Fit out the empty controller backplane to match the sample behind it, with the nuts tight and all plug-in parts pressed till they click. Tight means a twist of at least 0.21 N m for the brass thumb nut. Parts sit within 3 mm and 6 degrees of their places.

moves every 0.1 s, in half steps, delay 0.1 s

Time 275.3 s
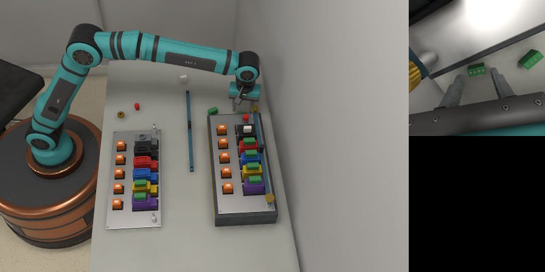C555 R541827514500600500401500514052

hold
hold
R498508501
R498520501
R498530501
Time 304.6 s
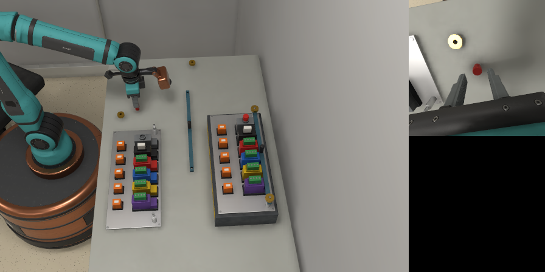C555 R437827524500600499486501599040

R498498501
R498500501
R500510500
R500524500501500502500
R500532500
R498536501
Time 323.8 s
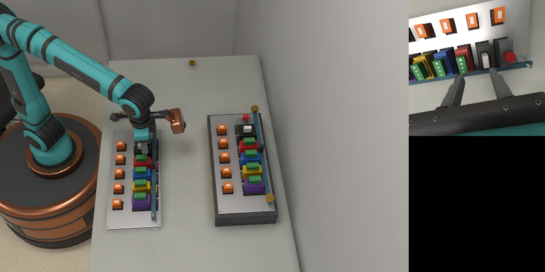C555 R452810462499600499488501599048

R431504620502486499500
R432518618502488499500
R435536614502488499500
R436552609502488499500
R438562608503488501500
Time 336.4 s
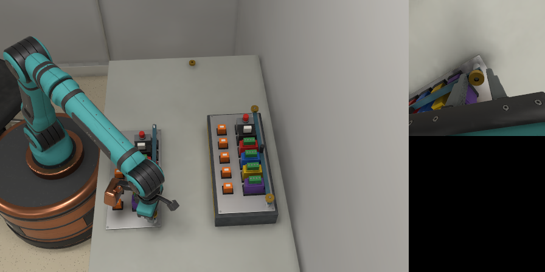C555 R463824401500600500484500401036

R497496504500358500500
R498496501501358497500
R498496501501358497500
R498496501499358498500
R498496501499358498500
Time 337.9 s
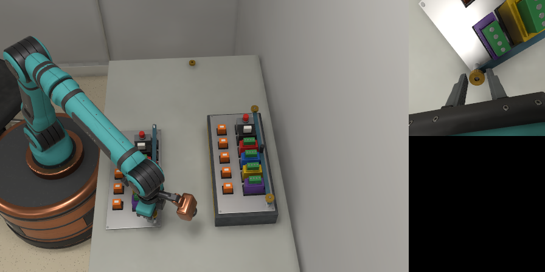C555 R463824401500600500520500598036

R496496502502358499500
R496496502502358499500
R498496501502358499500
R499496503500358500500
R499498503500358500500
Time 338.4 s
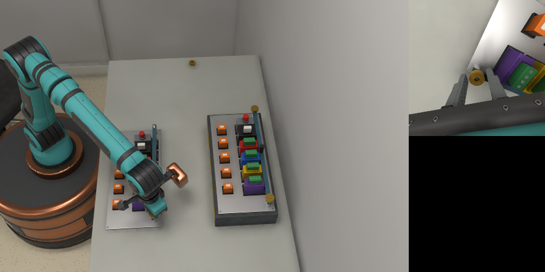C555 R463824401500600500426500567036

R499498503500358500500
R498496501501360502500
R498496501501362502500
R498496501500396500500
R498498501500440500500
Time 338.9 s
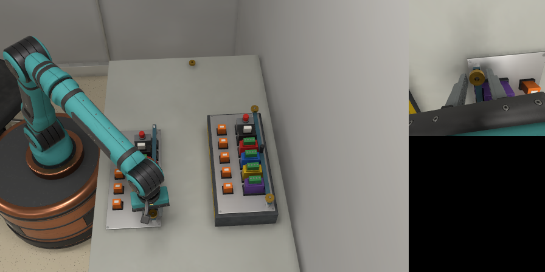C555 R463824401500600500404500471036

hold
hold
hold
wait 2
R496496502
R497496504
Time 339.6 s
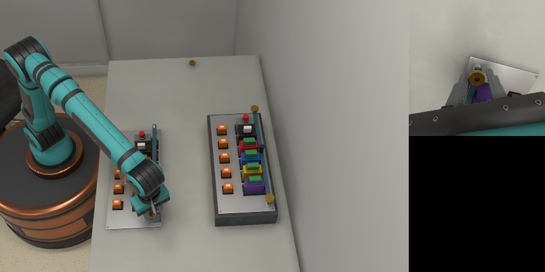C555 R463824401500600500415500447036

hold
R497496504
hold
hold
R498496501500500500464
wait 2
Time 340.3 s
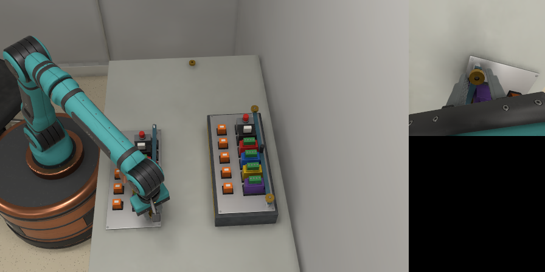C555 R463824402500600500415500447028

hold
R498496501500516500500
R498496501500560500500
R498496501500602500500
R498496501500630500500
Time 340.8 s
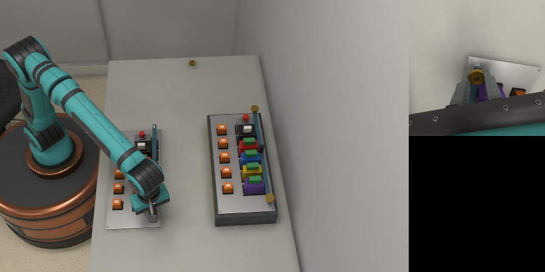C555 R463824402500600500407500463027

R498496501500638500500
R498496501500642500500
R498496501500642500500
R496496502498642501500
R496496502498642501500
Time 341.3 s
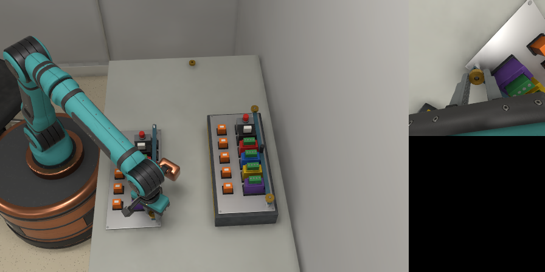C555 R463824402500600500420500559027

R496496502498642501500
R496496502500642500500
R496496502500642500500
R495496503500642500500
R495496503500642500500
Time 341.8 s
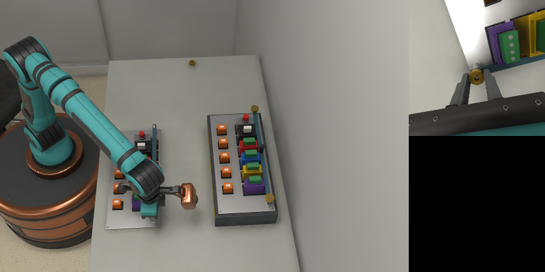C555 R463824401500600500510500599027

R495496503501642502500
R496496505501642502500
R496496505501642502500
R496496505501642502500
R496496505501642502500
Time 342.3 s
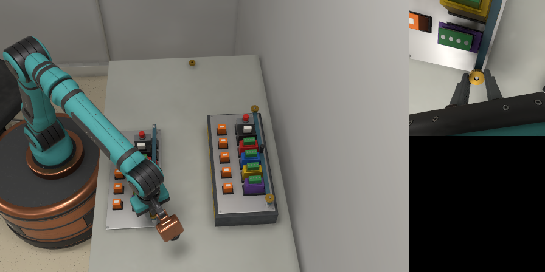C555 R463824401500600500591500542027

R496496505501644502500
R497496504501644502500
R498496505501642502500
R498496505501642502500
R498496505501642502500
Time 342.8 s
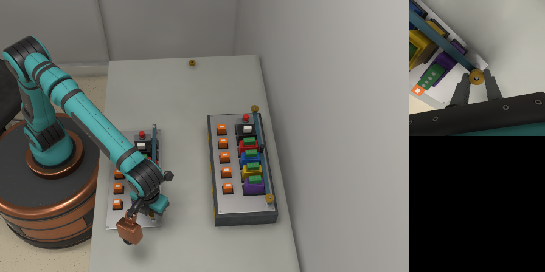C555 R463824401500600500582500443027

R498496505501642502500
R498496505501642502500
R499496503500642500500
R499496503500640500500
R499496503502620499500
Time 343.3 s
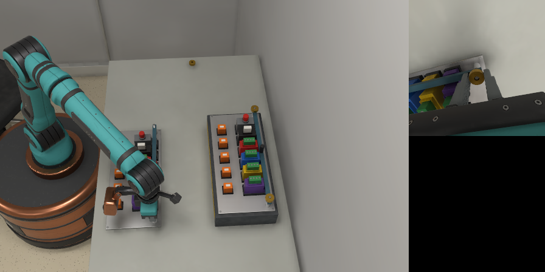C555 R463824401500600500492500400027

R499496503502578499500
R499496503500538500500
hold
hold
hold
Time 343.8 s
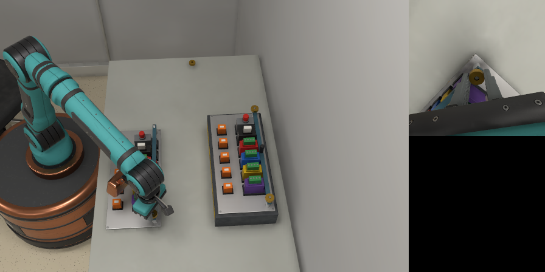C555 R463824401500600500450500414027

R499496503500500500510
hold
hold
hold
R498498501500496500500
R498498501502462499500
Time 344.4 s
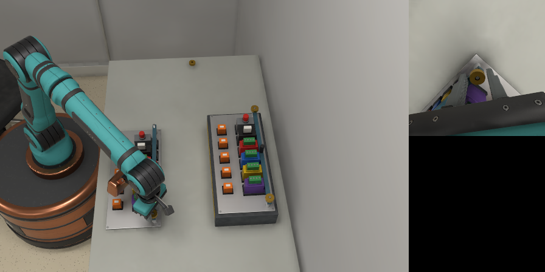C555 R463824402499600500450500414037

R498498501502418499500
R498496501502380499500
R498496501499364498500
R498496501499360498500
R496496502499358498500
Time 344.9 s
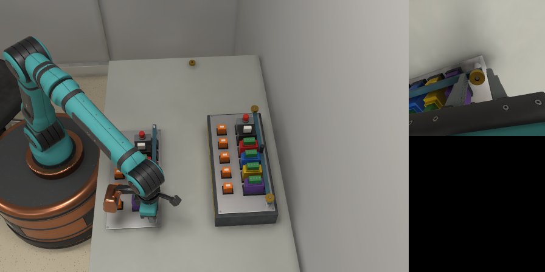C555 R463824401500600501505501400037

R496496502500358500500
R498498501500358500500
R499498503499358498500
R499498503499358498500
R497496504499358498500
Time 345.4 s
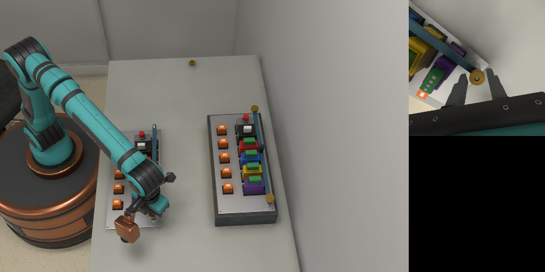C555 R463824401499600501588501453037

R496496502499358498500
R498496501500358500500
R498496501500358500500
R498496501502358499500
R498498501502360499500
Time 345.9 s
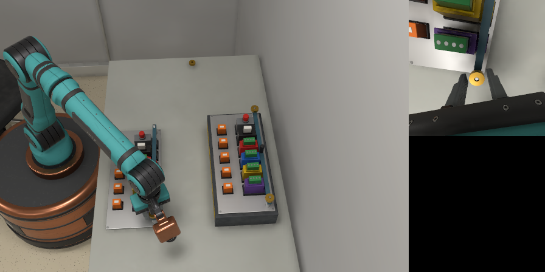C555 R463824402499600500585501552037

R496498500502360499500
R498498501501358497500
R498496501501358497500
R498496501502358499500
R498496501500358500500
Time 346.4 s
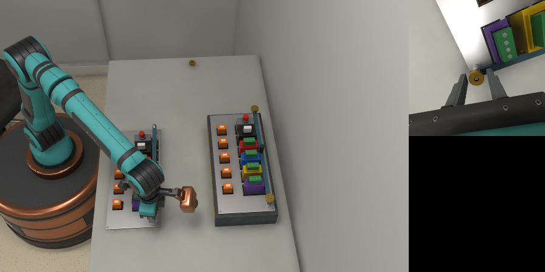C555 R463824401500600500499500600037

R498496501500358500500
R498496501500358500500
R496496502502358499500
R496498502502358499500
R498498501500360500500
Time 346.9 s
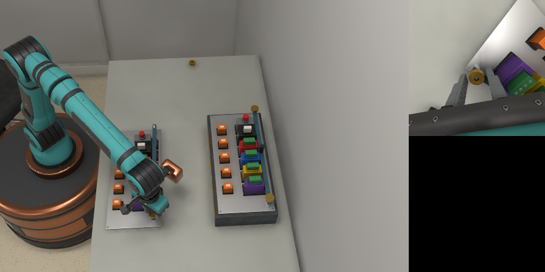C555 R463824401500600500413500550037

R499498503500360500500
R499496503500362500500
R499496503500394500500
R498496501
hold
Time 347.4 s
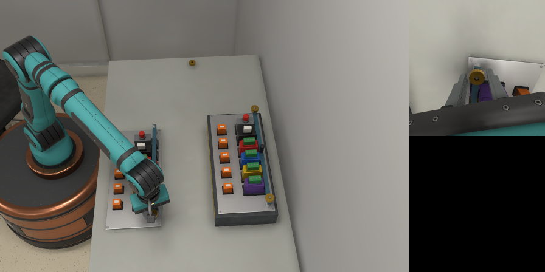C555 R463824402500600500410501456037

hold
hold
R496496502500500500500
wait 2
R498498501500500500463
hold
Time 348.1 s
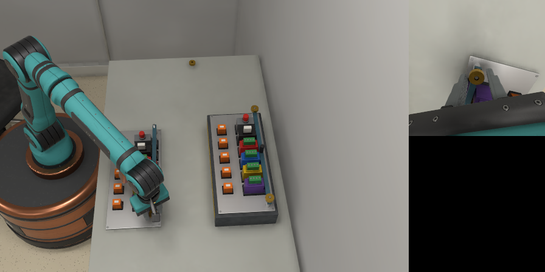C555 R463824402500600500415500447036

hold
hold
R498498501500516500500
R498498501500560500500
R498498501500602500500
R498498501500630500500
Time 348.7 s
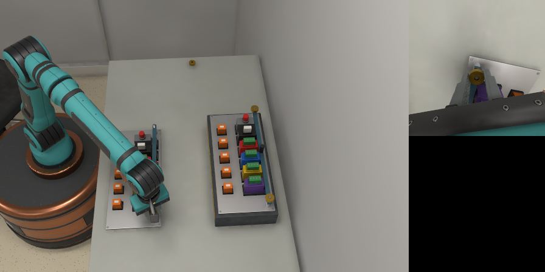C555 R463824402500600500410500456027

R498498501500638500500
R498498501500642500500
R498498501500642500500
R496498502501642502500
R496498502501642502500
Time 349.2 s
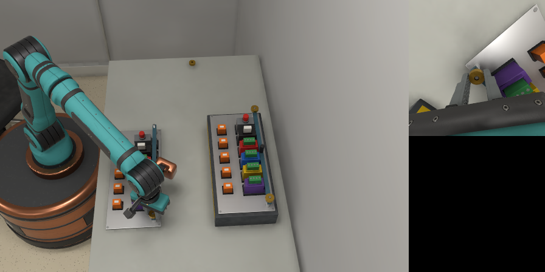C555 R463824402500600500414500551027

R496498502501642502500
R496498502500642500500
R496498502500642500500
R495498503501642502500
R495498503501642502500
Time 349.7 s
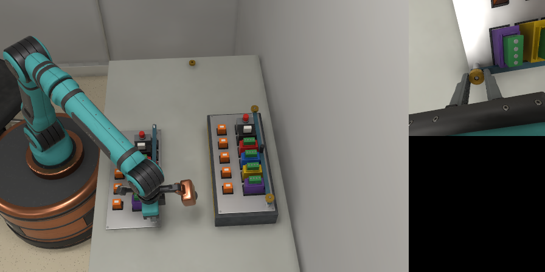C555 R463824401500600500500500600027

R495498503501642502500
R496498505501642502500
R496498505501642502500
R496498505501642502500
R496498505501644502500
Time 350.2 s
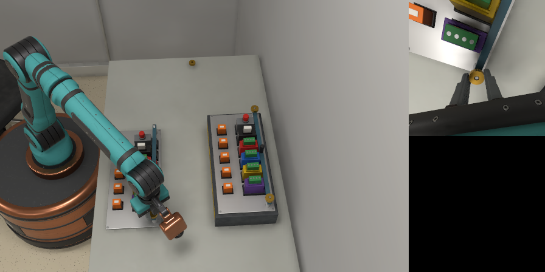C555 R463824401500600500586500551027

R496498505501644502500
R497498504501642502500
R498498505501642502500
R498498505501642502500
R498498505501642502500
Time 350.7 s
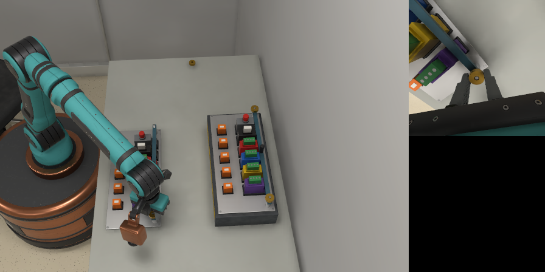C555 R463824401500600500588500452027

R498498505501642502500
R498498505501642502500
R499498503500642500500
R499498503500640500500
R499498503500620500500
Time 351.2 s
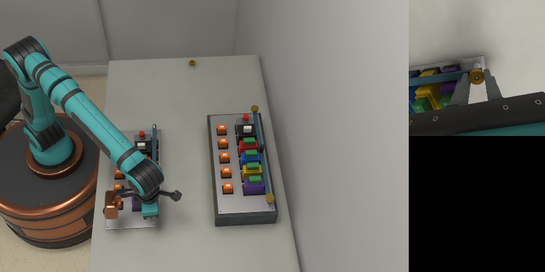C555 R463824401500600500503500400027

R499498503500578500500
R499498503500538500500
hold
hold
hold
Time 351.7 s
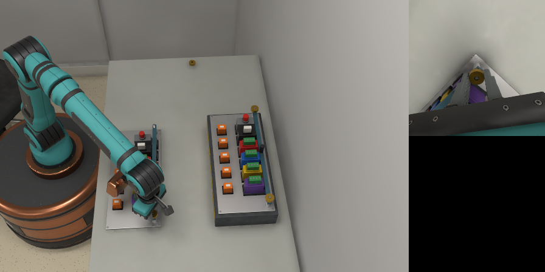C555 R463824401500600500450500413027

R499498503500500500510
hold
R499498503500496500500
R498496501500462500500
R498496501502416499500
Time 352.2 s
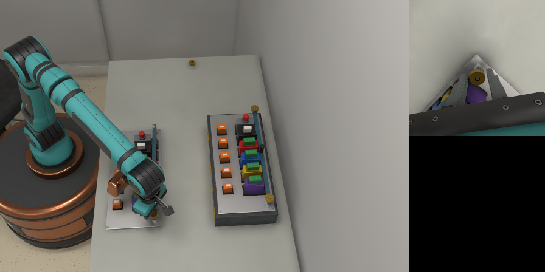C555 R463825402500600500450500413037

R498496501502380499500
R498496501500364500500
R498496501499360498500
R498496501499358498500
R496498502499358498500
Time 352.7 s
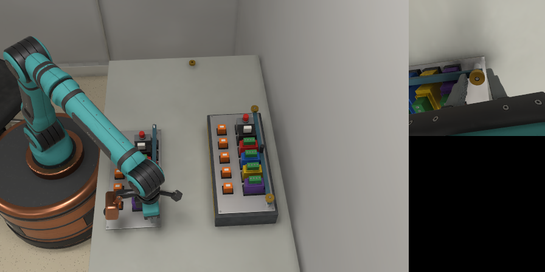C555 R463824401500600500525501403037

R496498502500358500500
R497498504500358500500
R499496503500358500500
R498496501499358498500
R498496501499358498500
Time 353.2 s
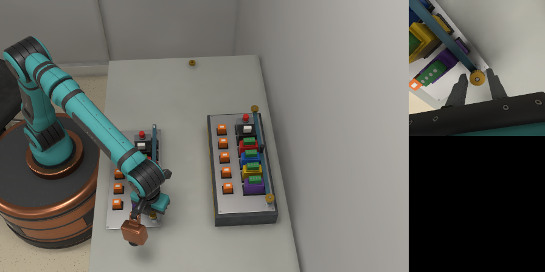C555 R463824402499600501596501472037

R498496501501360497500
R498496501502360499500
R498496501502358499500
R496498502500358500500
R496498502499358498500
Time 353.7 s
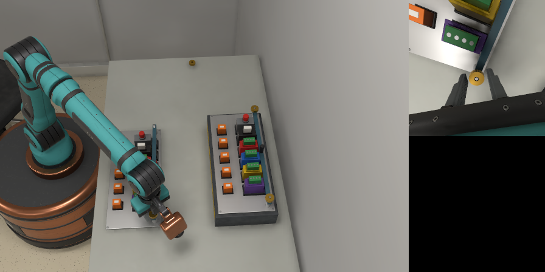C555 R463824401499600500573500568037

R496498502501358497500
R498496501502358499500
R498496501502358499500
R498496501500358500500
R498496501500358500500
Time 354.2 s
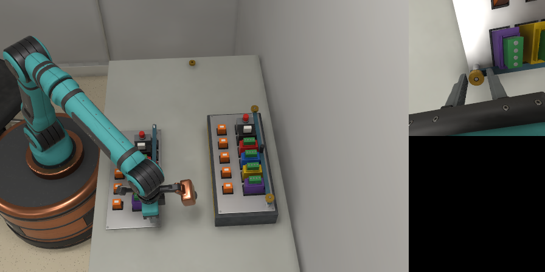C555 R463824402500600500478500598037

R498496501500360500500
R498498501502360499500
R498498501502358499500
R498498501500358500500
R499496503500358500500
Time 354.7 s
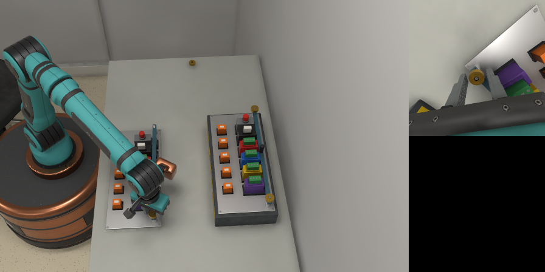C555 R463824401500600500405500532037

R497496504500362500500
R496496502501396502500
R498496501500440500500
hold
hold
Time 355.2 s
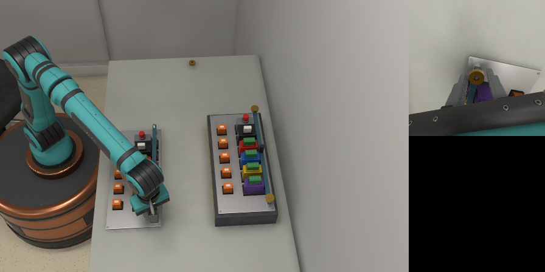C555 R463824401500600501414500449037

hold
hold
R496498502500500500463
hold
hold
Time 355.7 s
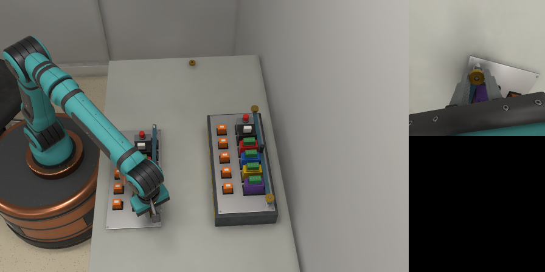C555 R463824401500600500415500447027

hold
R498498501500518500500
R498498501500560500500
R498498501500602500500
R498498501498630501500
R498498501500638500500
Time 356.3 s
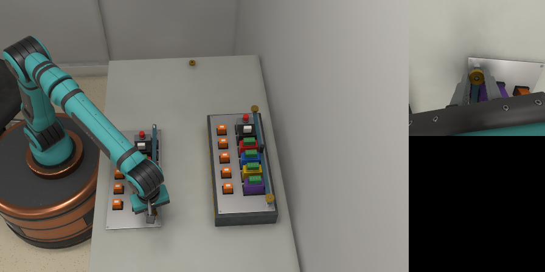C555 R463824401500600500404500472026

R498498501500642500500
R496498502500642500500
R496498502500642500500
R496498502500642500500
R496498502500642500500
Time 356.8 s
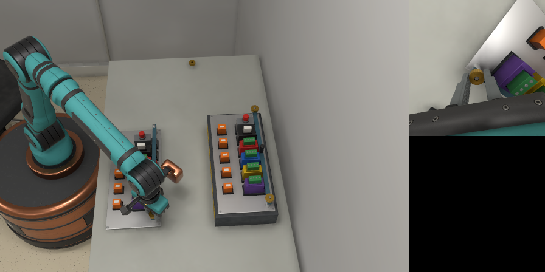C555 R463824401500600500426500567026

R496498502500642500500
R496498502500642500500
R496498502500642500500
R497498504500642500500
R497498504500644500500
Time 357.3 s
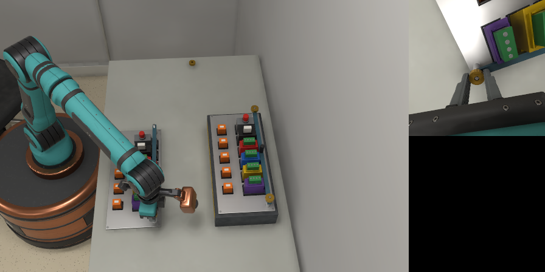C555 R463824401500600500520500598026

R497498504500644500500
R497498504500642500500
R497498504500642500500
R497498504500642500500
R497498504500642500500
